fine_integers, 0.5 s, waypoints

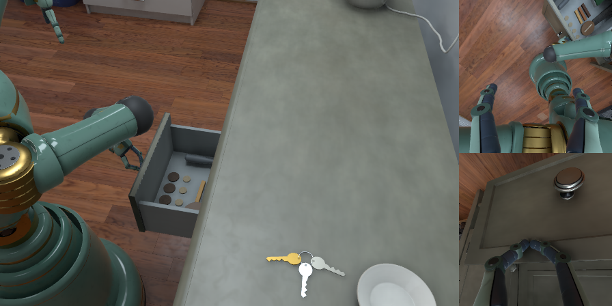R 351 7 144, 35 -61 -71, 86 50 0, 0, tips 0 -13 97, 0 -1 95. L 276 174 511, 0 0 -100, 0 -100 0, 83, tips 0 50 96, 0 -49 97. Camera 153 -690 978, 39 54 -75, 82 -57 2
35055,727,14408,12090,21024,-4973,38,0,-1278,9653,0,-150,9498,27593,17408,51055,31412,7,-22,8320,0,4965,9636,0,-4934,9671

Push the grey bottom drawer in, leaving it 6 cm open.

41313,-5702,14305,12492,20810,-5115,35,0,-293,9621,0,105,9726,27701,17364,51108,31427,1,-16,8320,0,4966,9636,0,-4934,9671
